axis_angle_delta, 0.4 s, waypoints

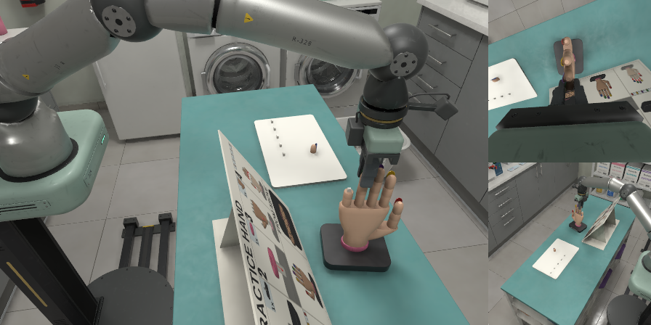R 697 -218 221, 0 0 -100, -21 -98 0, 16. Base. Camera 450 -626 623, 6 77 -64, 99 -12 -5

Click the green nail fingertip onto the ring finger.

position: 0.0 0.0 -0.3; rotation: -0.02 1.00 -0.02 0.5; gripper: 3.6
